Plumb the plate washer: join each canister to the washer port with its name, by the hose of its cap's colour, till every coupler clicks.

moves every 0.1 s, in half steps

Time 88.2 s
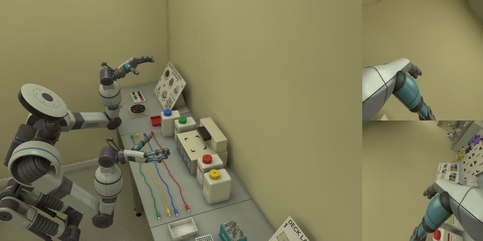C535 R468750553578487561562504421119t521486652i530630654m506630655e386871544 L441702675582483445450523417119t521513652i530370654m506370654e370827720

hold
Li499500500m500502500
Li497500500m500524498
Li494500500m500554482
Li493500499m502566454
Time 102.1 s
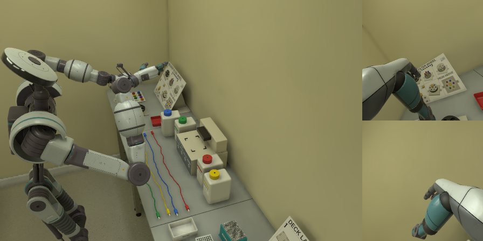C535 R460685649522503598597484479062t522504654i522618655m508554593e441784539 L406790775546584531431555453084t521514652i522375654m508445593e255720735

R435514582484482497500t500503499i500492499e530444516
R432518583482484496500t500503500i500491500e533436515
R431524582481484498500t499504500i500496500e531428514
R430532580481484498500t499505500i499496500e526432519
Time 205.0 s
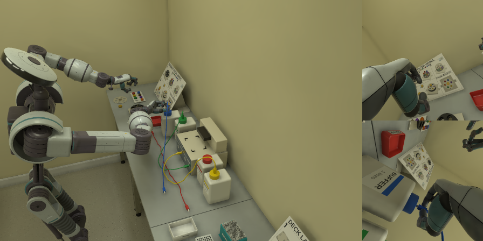C535 R476794714599504515485495599001t525542633i527571635m509556578e443760572 L405792771545584531431555453016t524467633i526416635m509446593e258712736

hold
hold
hold
hold
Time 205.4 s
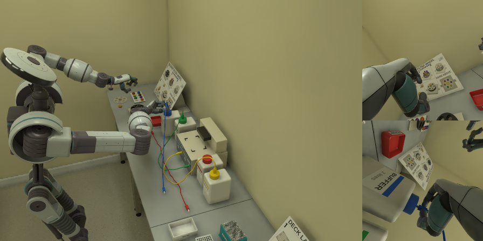C535 R476794715599504516485495599001t525542633i527571635m509556578e443761572 L405792771545584531431555453016t524467633i526416635m509446593e258712736

hold
hold
hold
hold
R502502501498500499500
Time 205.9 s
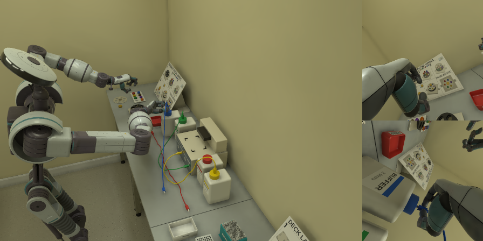C535 R476794715599504516485495599001t525542633i527571635m509556578e443761572 L405792771545584531431555453016t524467633i526416635m509446593e258712736

R502492501
R500490500495500506500e507482499
R495492497494500513500e510476498
R494498495493500515500
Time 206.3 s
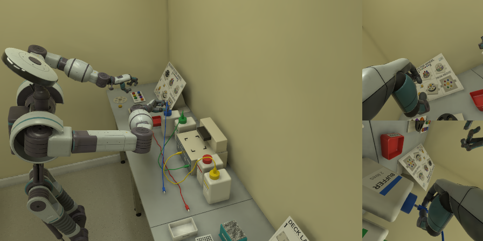C535 R475793714598510515485497599001t526542633i527571635m509556578e444758571 L406792771545584531431555453016t524467633i526416635m509446593e258712736

R494504495495500511500
R499506497
R500512500498500504500
R502514501
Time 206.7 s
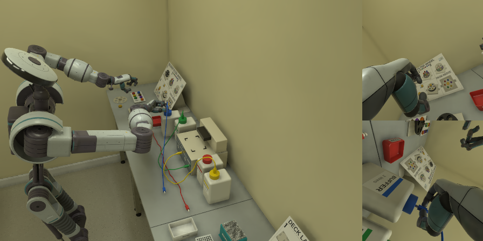C535 R475794714598514515485499599001t526542633i527571635m509556578e445757571 L405792771545584531431555453016t524467633i526416635m509446593e258712736

R500510500
hold
hold
hold
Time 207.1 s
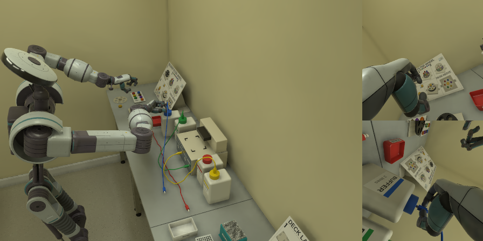C535 R474795714598514515485499599001t526542633i527571635m509556578e445757571 L405792771545584531431555453016t524467633i526416635m509446593e258712736

hold
R502508501
R502512501t502518492
R502514501
R502514501
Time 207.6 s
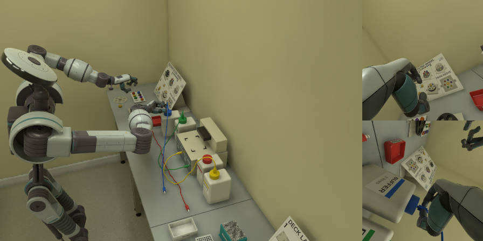C535 R474796714598514515485499599001t525542633i527571635m509556578e444758571 L405792771545584531431555453016t524467633i526416635m509446593e258712736

hold
hold
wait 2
Rt502509496i502490494
R503508499t501500500i500499500
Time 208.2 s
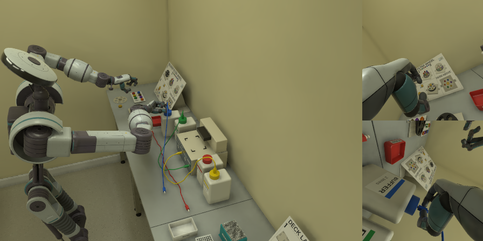C535 R474796714598514515485499599001t525542633i527571635m509556578e444758571 L405792771545584531431555453016t524467633i526416635m509446593e258712736

Rt500499500i500501500
R503504499
R504488502504500497500t500499500i500501500
R504472500506502496500t500498500i500501500
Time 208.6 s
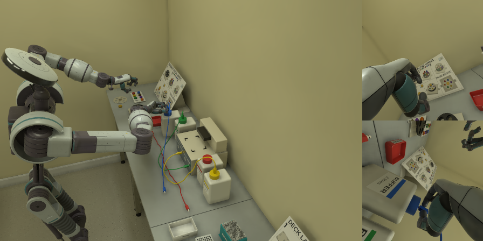C535 R475796714598514515485498599003t525541633i527572635m509556578e444759570 L405792771545584531431555453016t524467633i526416635m509446593e258712736

R503464499506502496500t500494500i499506500m500500501e504486497
R503464499506500496500t500494500i499508499m500499506e505484498
R503478499t500497500i499506500m500498509
Rt500501500i500502500m500498509
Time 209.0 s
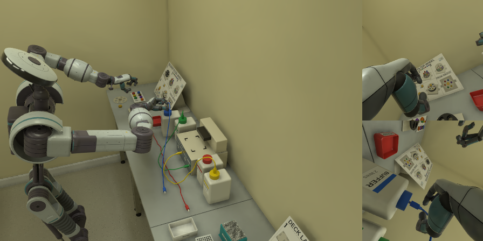C535 R475789713598511515485495599012t524535633i526580635m509554584e445756570 L405792771545584531431555453016t524467633i526416635m509446593e258712736

Rm499500507
Rt500502500i500499500m499501505
Ri500498500m500501504
R500502500t500504500i501495500
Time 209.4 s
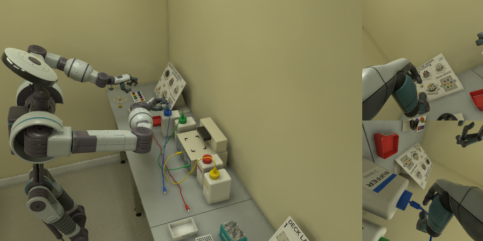C535 R475789713598511515485495599009t524537633i526579635m508554592e445756570 L405792771545584531431555453016t524467633i526416635m509446593e258712736

R500504500
R500506500502500501500t500503500i501495500
Rt500502500i500495500
R500504500t500502500i500495500
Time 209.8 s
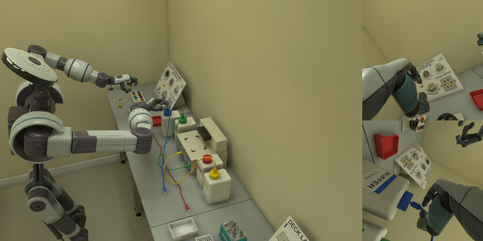C535 R475790713598511515485494599003t524541633i527573635m509554593e445757570 L405792771545584531431555453016t524467633i526416635m509446593e258712736

R500502500t500503500i500495500
R500504500t500504500i501495500
Rt500504500i501495500
Rt500504500i501496500
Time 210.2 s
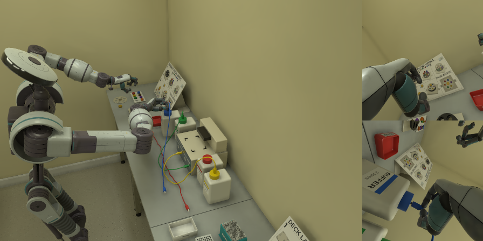C535 R475790713598511515485494599000t524544634i528567636m509554593e445757570 L405792771545584531431555453016t524467633i526416635m509446593e258712736

Rt500504498i500496498m500500499
Rt500505498i500495498m500500498
Rm500500497
Rm500500497
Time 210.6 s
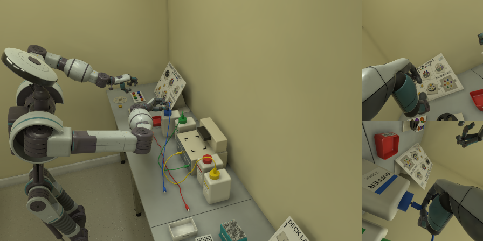C535 R475790713598511515485494599000t524544634i527566636m509555591e445757570 L405792771545584531431555453016t524467633i526416635m509446593e258712736

hold
R497504501
R496506500i501495497
R496510500
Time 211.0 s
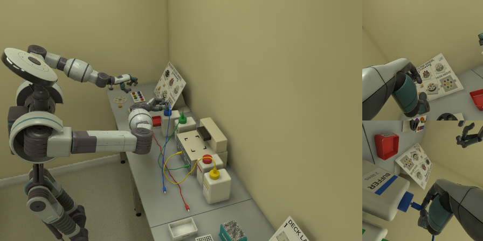C535 R475790713598511515485493599000t524544634i527566636m509555589e445758570 L405792771545584531431555453016t524467633i526416635m509446593e258712736

R498514499
R500518500m500500499
R502520501t502505498
R502522501i501495497
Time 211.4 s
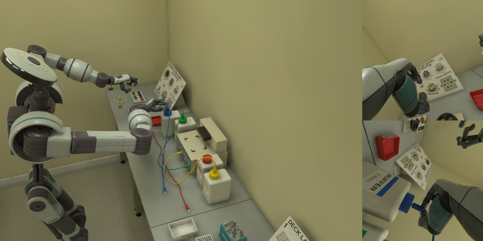C535 R474791714598511516485493599000t523545634i528566636m509555589e444759570 L405792771545584531431555453016t524467633i526416635m509446593e258712736

R500524500t502506497i501494497m500500499
hold
Rt502506497i502492496m500500499
hold
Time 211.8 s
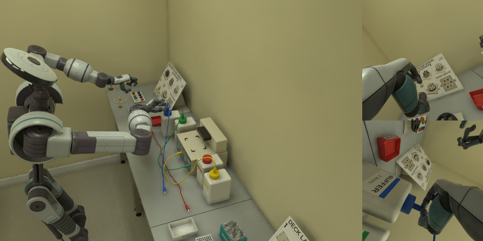C535 R474793714598511516485493599000t523546634i527567636m509555588e444760570 L405792771545584531430555453016t524467633i526416635m509446593e259712736

Rt502508496i502491495m500500499
hold
hold
R503510499t502509495i502489494m500500498
R504504500
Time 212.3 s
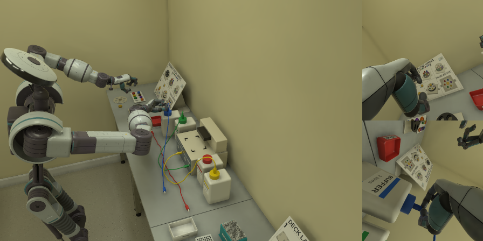C535 R474792714598511516485493599000t524546634i528567637m509555586e444760570 L405792771545584531430555453016t524467633i526416635m509446593e259712736

R504500500t502510495i502488493
R503498499
R503498499t501512494i501487492m500500499
Rm500500498
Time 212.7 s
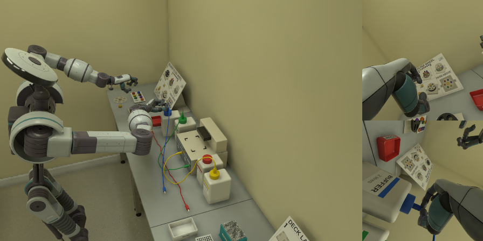C535 R474792714598511516485494599000t525546634i531567637m509555585e444759570 L405792771545584531431555453016t524467633i526416635m509446593e258712736

Rt501513493i499486491
hold
Rt501514492m500500499
Rt504514492i500485490
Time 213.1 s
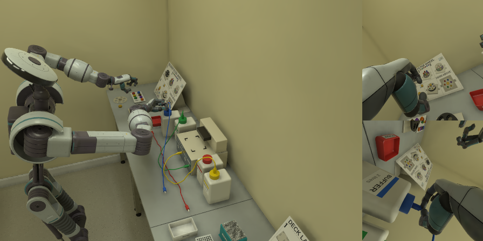C535 R474792714598511516485493599000t522546633i529566636m509555583e444759570 L405792771545584531431555453016t524467633i526416635m509446593e258712736

R501502498t505515492
Rm500500499
Rt505516492i502484490
Rt505516491i502484489
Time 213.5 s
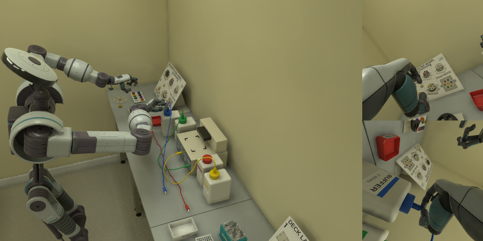C535 R474792714598511515485493599000t521547633i529566636m509555582e444759570 L405792771545584531431555453016t524467633i526416635m509446593e258712736

R500500500
R501494503t504508495i501493493m500500502e502488505
R502490505t503496499i499508498m500500507
Rt503487500i498517500m500498507
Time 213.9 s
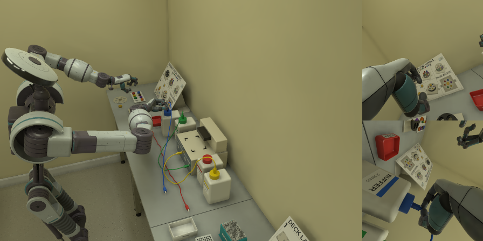C535 R475791714598511515485494599000t524546633i528566634m509554585e445758571 L405792771545584531431555453016t524467633i526416635m509446593e258712736

Rt500485501i497519501m500498506
Ri499511501m499500505
R496502500t500496500
R484498497
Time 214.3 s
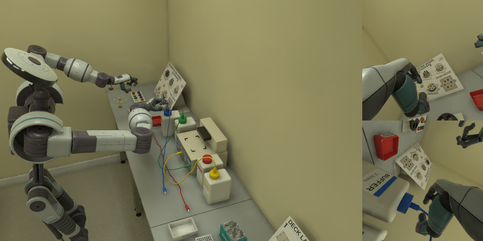C535 R474790714598511515485494599017t524532634i526584635m508554592e445757571 L405792771545584531431555453016t524467633i526416635m509446593e258712736

R468494494t500501500m500501501
R446486493t500501500
R428476489e499494506 L500500496
R413464484e498488508 L506500478500502500500
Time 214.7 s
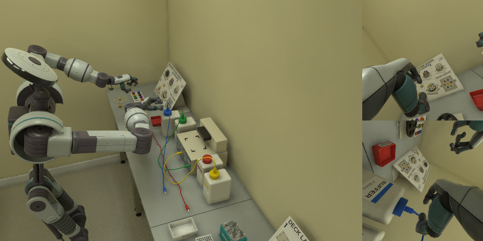C535 R464787713598511516485494599016t524533633i526584635m508554593e445757571 L405792771545584531431555453016t524467633i526416635m509446593e258712736

R409460473502502501500e501492503 L513502458498504499500
R422466446505506504500e506504483 L521504431497506501500
R446478417509510509500e513516458 L527504409499506502500
R479486398514512509500e518522433 L534500394499508502500
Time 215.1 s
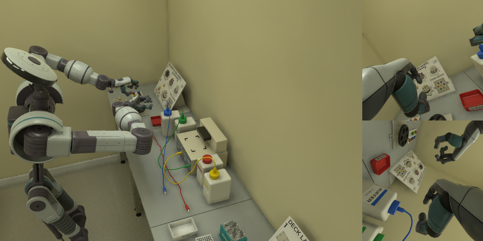C535 R448780702598514514488490599016t524533633i526584635m508554593e446757567 L409793758546584528429554455016t524467633i526416635m509446593e260714737

R503496389515512509500e517526420 L534502390498508504500
R517502389515514509500e517528411 L533504392498508504500
R518504389515514511500e514528409 L535504393499510502500
R518506389515514511500e510526408 L534506394497510501500
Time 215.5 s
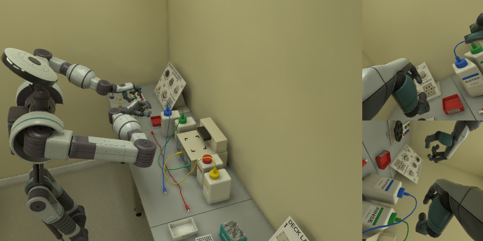C535 R450780679598520508497478598016t524533633i526584635m508554593e450763548 L416793735546585525425552459016t524467633i526416635m509446593e266721739

R518504389517514510500e505524405 L532506394496508503500
R521504388517514510500e501522403 L533506392498508504500
R521504388515514509500e497520402 L535506393498508504500
R521506388515514511500e494520400 L535508393496508503500
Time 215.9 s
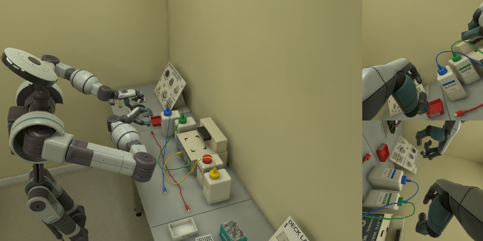C535 R453781656596528503507467594016t524533633i526584635m508554593e451767528 L423794712546586521422550463016t524467633i526416635m509446593e276733742

R521504388515514509500e491514396 L536506395497508501500
R521506388515514511500e485512394 L534508394499508502500
R521504388515514511500e482508392 L534510394498508504500
R524504387517514510500e478502391 L535510393496506503500
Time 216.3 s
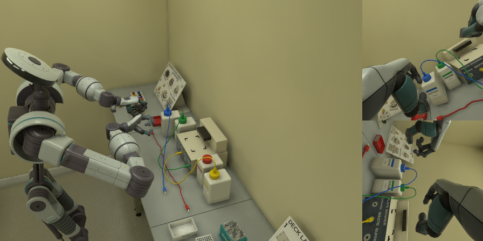C535 R457782633594535498518458589016t524533633i526584635m508554593e448769505 L430795690546587517419549467016t524467633i526416635m509446593e291748742

R526506388517514510500e473498388 L536510393496506503500
R527504391515514511500e468492388 L537510392496508503500
R527502391515514511500e462486387 L538510394498508504500
R527504391515512511500e458482388 L536514395496506503500
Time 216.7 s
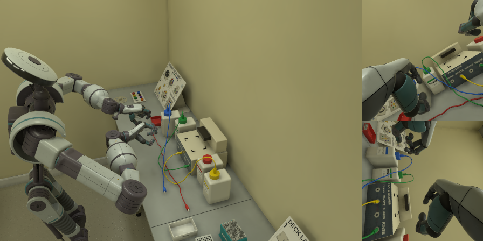C535 R462783610590543494529450581016t524533633i526584635m508554593e441767481 L437798668544589512417546470016t524467633i526416635m509446593e311764738

R527506391515512509500e453476388 L537514396496506503500
R531504391517514510500e448468390 L538516394496506503500
R533500392516514512500e442462392 L538514394498506504500
R533504392515512511500e437458393 L537518396496506503500
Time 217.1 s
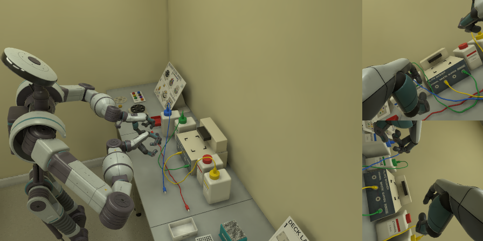C535 R468784587586551492540443572016t524533633i526584635m508554593e430761458 L445800646543590508414543472016t524467633i526416635m509446593e332778728

R531506391515512511500e433454398 L537520396496506505500e596554437
R533502392516512512500e430448404 L539518397496504503500e593546433
R535502393516512512500e425444410 L540518395496504503500e588542429
R536504393515512511500e423442418 L539520397496504503500e581540425
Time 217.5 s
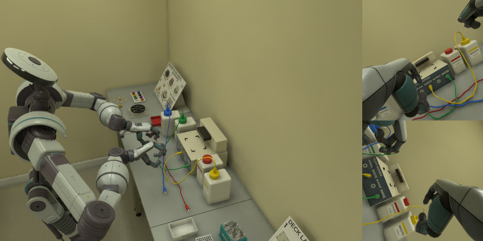C535 R475785564580559492551439561016t524533633i526584635m508554593e415750437 L453805624541591504412540474016t524467633i526416635m509446593e351789714

R536504393515512511500e422440426 L539522397496506505500e575536425
R536504393516512512500e423440433 L538530401496506505500e566536425
R539504392516512512500 L536540404496506503500e556536427
R541502393517512510500 L531552409495506502500e542536429
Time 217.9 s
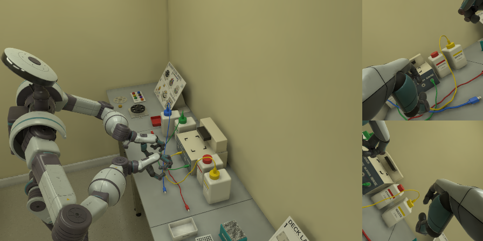C535 R482787542575566492560438549016t524533633i526584635m508554593e399738423 L460811603538593500410537476016t524467633i526416635m509446593e366796698

R541502393517512510500 L529562414495506502500e529534434
R540504395516512512500 L523578427e515536443
R541504393515512511500 L520588439497504501500e503536451
R542504396515512511500 L511596452497504501500e492536461
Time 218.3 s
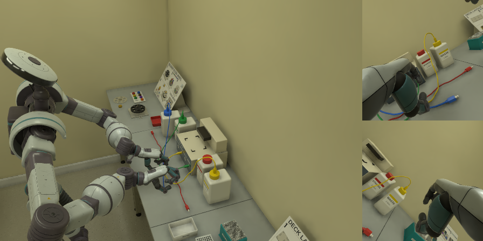C535 R491788519569573494569438536016t524533633i526584635m508554593e385727415 L466826586536593497409534478016t524467633i526416635m509446593e370803685

R543500394517512510500 L508588464497504501500e487530472
R542504396516512512500 L504574478e486526482
R543502394516512512500 L504548486498502499500e489516490
R543502394515512509500 L501524494
